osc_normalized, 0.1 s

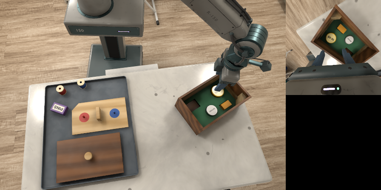R 448 501 127, 0 0 -100, 98 -19 0, 58. Camera 781 224 772, -38 0 -92, -2 100 1

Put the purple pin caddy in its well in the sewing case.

[0.021, -0.147, -0.007, 0.000, 0.000, 0.000, 0.01]
